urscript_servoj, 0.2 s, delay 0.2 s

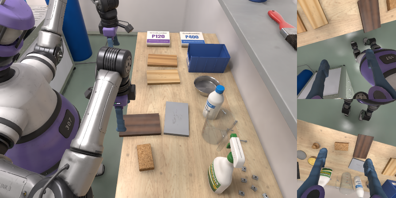R joints 104 20 -70 92 -75 114 -103, 438 -77 294, 0 0 -100, 0 100 0, 100. L joints -13 135 40 115 -43 87 -135, 356 267 308, 0 0 -100, 0 -100 0, 100. Torso joints 249. Camera 532 -440 779, -2 66 -75, 100 3 0
servoj([1.8131, 0.3509, -1.2183, 1.6017, -1.3068, 1.9886, -1.7934]) # right
rq_move(0) # right
servoj([-0.2323, 2.3578, 0.6952, 2.0033, -0.7425, 1.5212, -2.3534]) # left
rq_move(0) # left
set_torso([0.249])

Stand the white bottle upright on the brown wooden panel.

servoj([-0.1862, 2.3155, 0.6367, 1.9969, -0.7143, 1.4677, -2.2693]) # left
